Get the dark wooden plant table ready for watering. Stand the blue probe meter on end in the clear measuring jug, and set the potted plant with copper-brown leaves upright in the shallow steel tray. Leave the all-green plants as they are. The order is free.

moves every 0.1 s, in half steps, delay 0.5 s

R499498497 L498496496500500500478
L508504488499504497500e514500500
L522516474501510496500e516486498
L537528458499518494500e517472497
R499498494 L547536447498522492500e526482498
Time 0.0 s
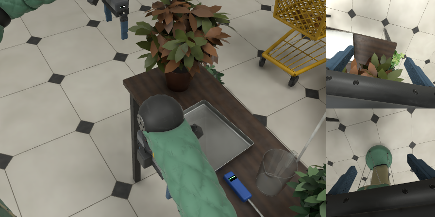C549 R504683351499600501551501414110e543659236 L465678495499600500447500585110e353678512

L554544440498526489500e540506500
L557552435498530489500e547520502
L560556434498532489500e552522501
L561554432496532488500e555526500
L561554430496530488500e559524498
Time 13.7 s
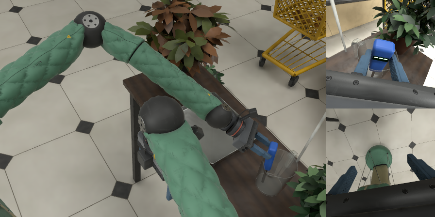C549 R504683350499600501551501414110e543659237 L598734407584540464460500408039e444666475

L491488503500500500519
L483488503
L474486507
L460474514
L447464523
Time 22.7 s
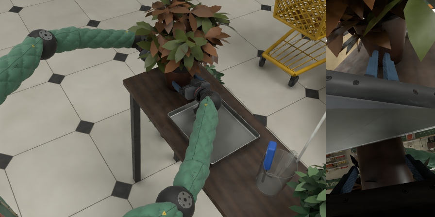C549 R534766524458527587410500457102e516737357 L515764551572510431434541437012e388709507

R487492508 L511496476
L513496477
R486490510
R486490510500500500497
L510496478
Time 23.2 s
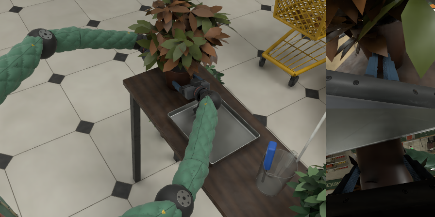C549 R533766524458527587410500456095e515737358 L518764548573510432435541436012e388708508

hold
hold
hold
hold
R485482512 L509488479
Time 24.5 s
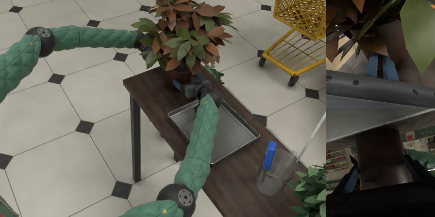C549 R534763525458528586410499457096e516735357 L518761548573510433435541436012e386706508

R516482436503510499500 L551492404500516500500e571514480
R517484434503510499500 L551496400502516501500
R516486432504510498500 L551496397502518501500
R516488432504510498500 L551498397500518500500
R517490430503512499500e523494446 L554498396500518500500e586518475
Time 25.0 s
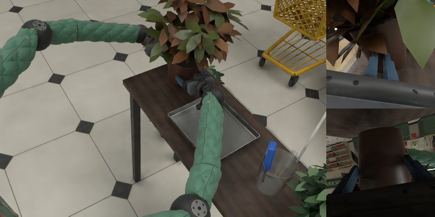C549 R537753517463528589407499462096e527731345 L522750541570510429432541439012e386699509

R519490431503510499500 L554500396502516501500e586512471
R522488431502510497500 L552500395503518499500e584514467
R518490436502510497500 L551500397501518498500e585526465
R522488438501510498500 L553500398500518500500e588522460
R518488447503508499500 L546502408502514501500
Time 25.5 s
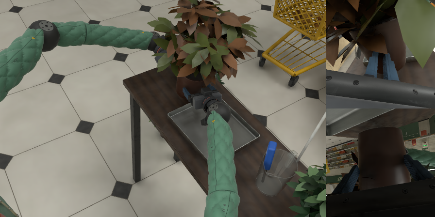C549 R544752496474528592404499473097e540729320 L532749522561510421426541447012e393699507

R514486457504506498500 L539502415502514501500
R506488473502506497500 L528500432502512501500
R499488487 L521496447
R494488501 L512496460
hold
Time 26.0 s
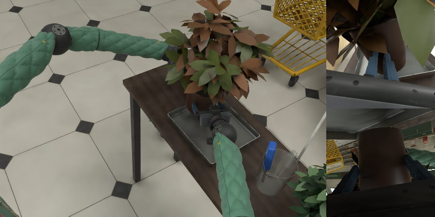C549 R553753474486528595401499485097e549719297 L544750501551509414420541457012e405698503

hold
R489504517 L506510473
R489520517 L506526473
R487532516503500499500 L506538473500504500500e552540472
R486532517 L506540473
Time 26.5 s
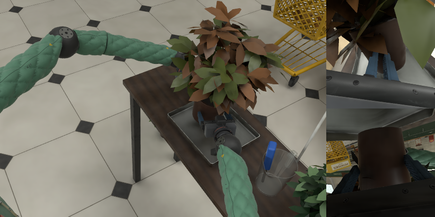C549 R557753464491528595400499490097e551714287 L550751491546510412417541462012e411699500

R488524518 L506532473
R488516518 L504524472
R487506516 L504514472
R487502516501498498507 L506510473
hold
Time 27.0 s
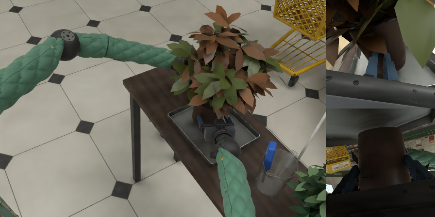C549 R558758464491528596400499491097e550719287 L550755491546510412417541462012e413702499

R489492517
hold
hold
hold
hold
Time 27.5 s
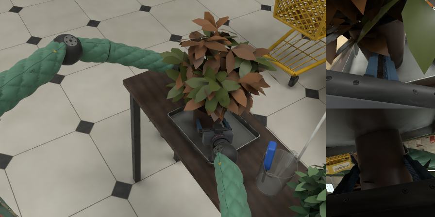C549 R557765464492528596400500491096e549725287 L550763491546509412417541462012e414706498

R490490512503498499514 L505498477502504501512
R490490508 L505498482
R493492503 L503498488
R493494493 L498496499
R494492484 L495492508
R498492474 L489492517
R502492461 L485494526
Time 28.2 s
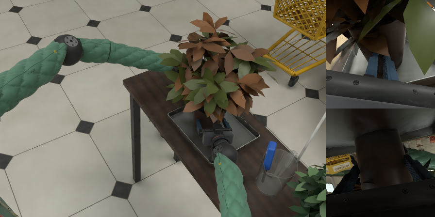C549 R557765464492527596400500491100e549725287 L550763491545509411417541462012e415706498

R505494446 L480496537e531522482
R508494426 L470496552e525522483
R508496412 L463492564e523528484
R502492403 L451490571e518530488
R492484399 L443486568500500500540e510526492
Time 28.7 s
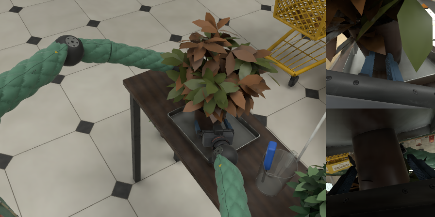C549 R557764461491527596400500491110e549726285 L549762492544510411417541463024e416707497

R481478406 L437480552500500500540e492514502
R472474419 L435474534500500500540e475502510
R472476441 L444476520500500500525e480498508
R476482463 L458482509e489500502
R487492484 L481488500e512514496
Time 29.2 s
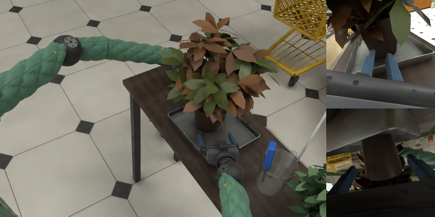C549 R559764442491527596400500491110e549726265 L541762508544510411417541463024e413707498

hold
R499498497
hold
hold
L498494496
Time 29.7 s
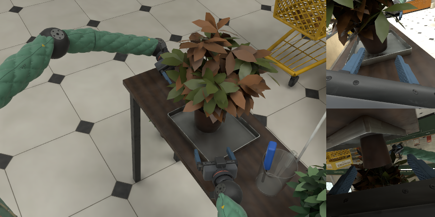C549 R553759423491527596400500491110e548719247 L526757517544510411417541463066e401703504

hold
hold
hold
hold
R497494498 L498496496
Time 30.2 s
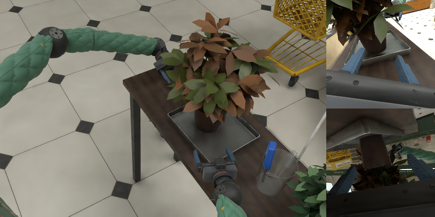C549 R553759422491527596400500490110e548719246 L526757517544510411417541463066e400703504

R496492495
R496492495
hold
hold
hold
hold
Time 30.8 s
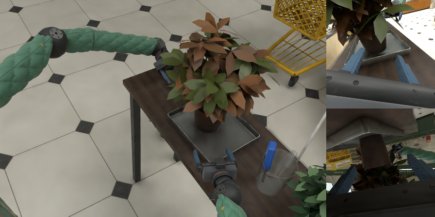C549 R553759423491527596400500490110e548719246 L526757517544510411417541463066e400703504

hold
hold
hold
hold
hold
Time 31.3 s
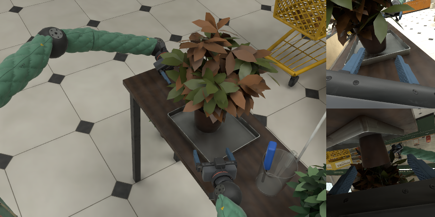C549 R552759422491527596400500490110e548718246 L526757517544510411417541463066e400703504

hold
hold
hold
hold
hold
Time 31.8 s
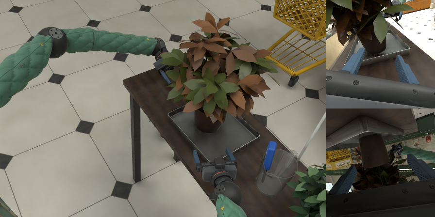C549 R552759422491527596400500490110e548718246 L526757517544510411417541463066e400703504

done
